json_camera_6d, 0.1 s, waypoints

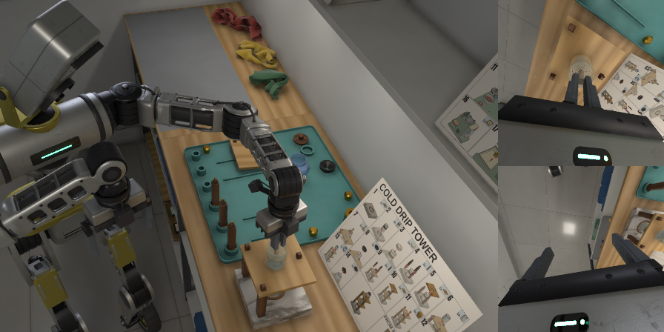R -262 145 1053, -4 72 69, 77 -42 48, 110. L 70 182 1221, -4 72 69, 84 -36 42, 11. Base. Camera 1205, 4 -72 -69
{"right": {"position": [-0.262, 0.145, 1.053], "rotation": [-0.633, -0.554, 0.541, 0.774, -0.418, 0.476], "gripper": 0.110}, "left": {"position": [0.070, 0.182, 1.221], "rotation": [-0.545, -0.598, 0.587, 0.837, -0.355, 0.416], "gripper": 0.011}, "base": [0.000, 0.000, 0.000]}

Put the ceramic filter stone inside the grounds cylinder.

{"right": {"position": [-0.262, 0.145, 1.054], "rotation": [-0.633, -0.554, 0.541, 0.774, -0.418, 0.476], "gripper": 0.110}, "left": {"position": [0.069, 0.189, 1.227], "rotation": [-0.545, -0.598, 0.587, 0.837, -0.355, 0.416], "gripper": 0.007}, "base": [0.000, 0.000, 0.000]}
